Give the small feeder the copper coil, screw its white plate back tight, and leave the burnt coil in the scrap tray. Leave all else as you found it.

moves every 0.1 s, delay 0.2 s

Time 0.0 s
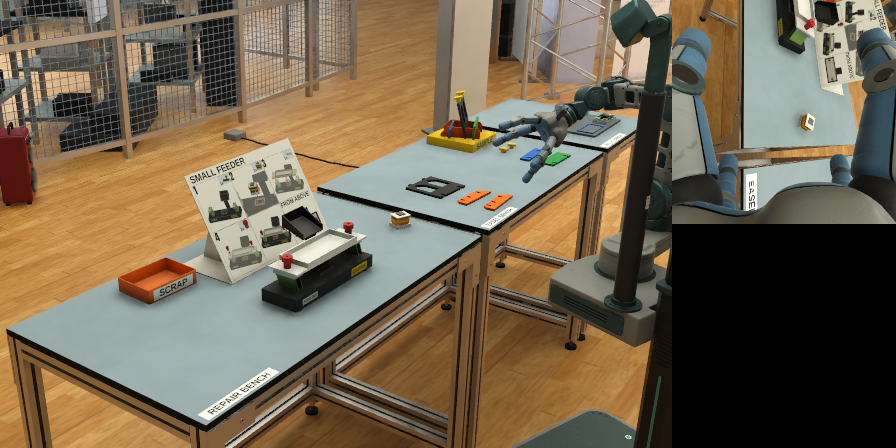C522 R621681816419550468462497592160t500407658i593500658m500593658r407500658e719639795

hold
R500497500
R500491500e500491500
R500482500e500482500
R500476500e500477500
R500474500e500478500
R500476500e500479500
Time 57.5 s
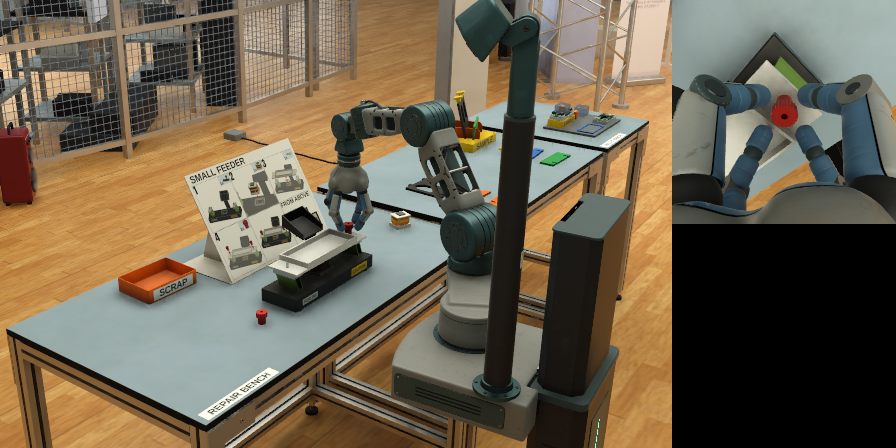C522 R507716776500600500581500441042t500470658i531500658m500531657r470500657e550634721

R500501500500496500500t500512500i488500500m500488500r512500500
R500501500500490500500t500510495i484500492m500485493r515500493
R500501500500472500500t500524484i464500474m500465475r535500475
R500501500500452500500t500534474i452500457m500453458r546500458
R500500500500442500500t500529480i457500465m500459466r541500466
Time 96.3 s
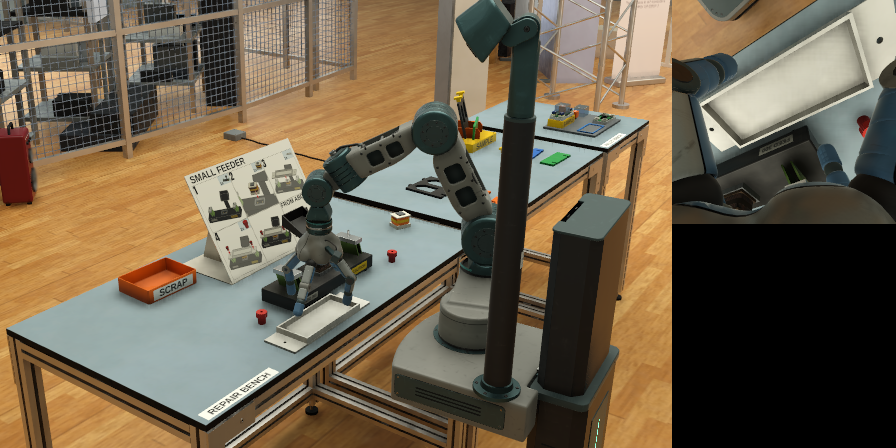C522 R489729699500600500406500535117t500432657i624500638m500568657r376500638e552628691

hold
Rt500516500i492500506m500483500r508500506
Ri481500514r519500514
Ri485500511r515500511
Ri475500514r525500514
Ri474500512r526500512
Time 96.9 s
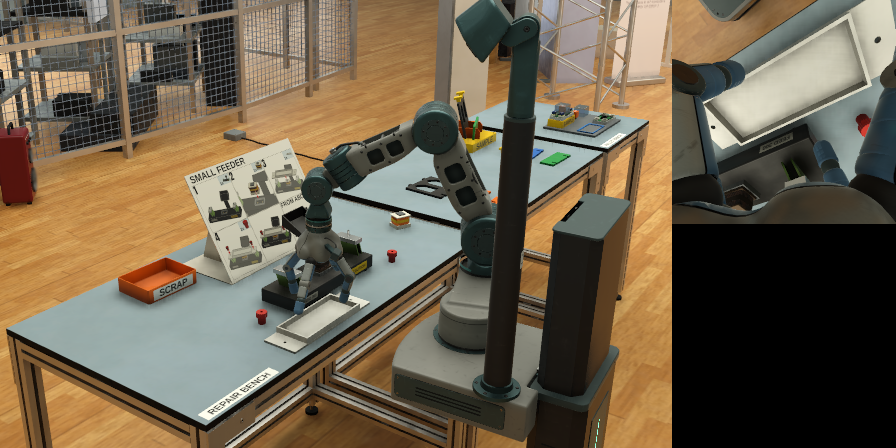C522 R489729699500600500406500535090t500446658i613500647m500555657r387500647e551628691

Rt500501500i474500511r526500511
Ri473500508r527500508
Ri475500505r527500506
Ri480500503r528500504
Ri485500501r528500502
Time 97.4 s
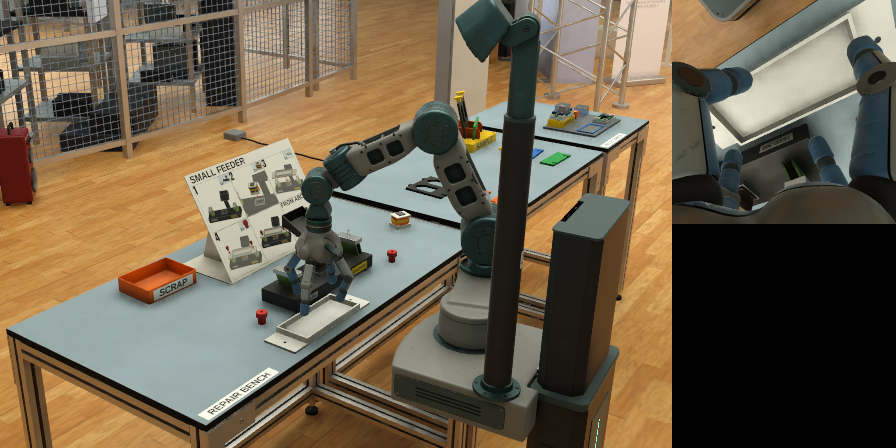C522 R489729699500600500406500535084t500448658i578500663m500552657r422500663e551628691

Ri488500499r528500499
Ri490500499r527500497
Ri491500498r527500495
R501496504502507503500i491500498r526500493
R503489513504520508500i492500497r525500491
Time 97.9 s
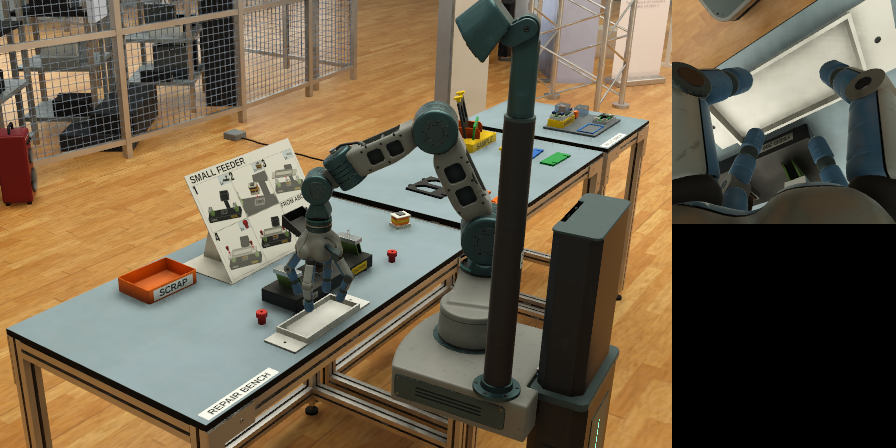C522 R489729699500600500406500535084t500448658i555500664m500552657r463500664e551628691

R506485522506532514500i492500497r524500489
R507486531506541519500i492500497r523500487e538494492
R508489537504545522500i492500497r522500485e537496491
R508493540501546525500r520500484e533497492
R508497541499545528500r517500484
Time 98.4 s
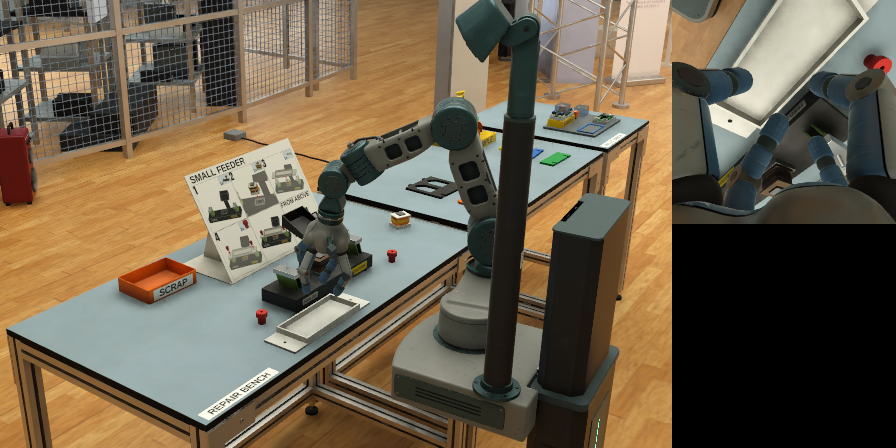C522 R491723710481597513438478575084t500448658i543500660m500552657r500500650e567625689

R508499542496543530500i499500499r512500486
R509499542493541532500r508500488
R509500542490539533500r505500490
R508500538490534532500r503500491
R507499531491526527500r502500491
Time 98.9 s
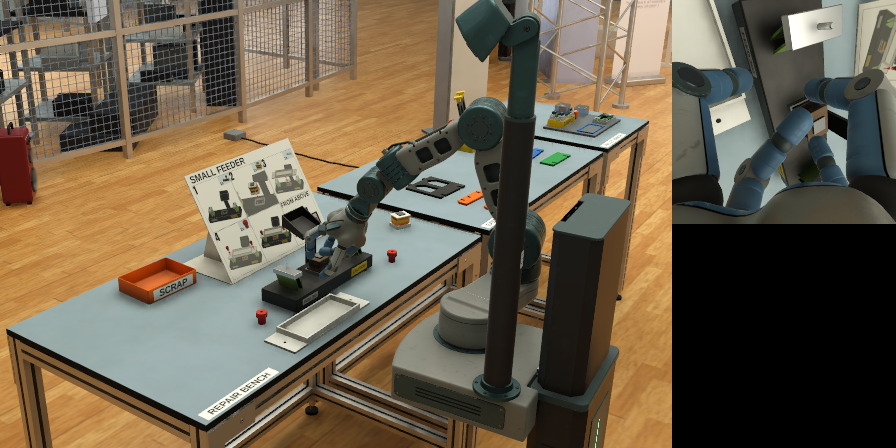C522 R494722733452581534524475594084t500448658i539500658m500552657r521500629e578625687

R504499520493516519500r502500491
R502500509497507509500r501500491
Rr501500491
R500500500500500500500r500500491
Rr500500491
